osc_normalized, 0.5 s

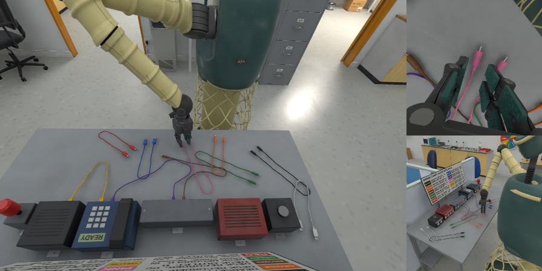R 455 -272 872, 0 0 -100, -45 89 0, 30. Base. Camera 1024 -234 1593, -64 7 -77, 3 100 6

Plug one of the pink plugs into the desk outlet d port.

[-0.001, 0.000, -0.048, 0.000, 0.000, 0.000, 0.46, 0.000, 0.000, 0.000]
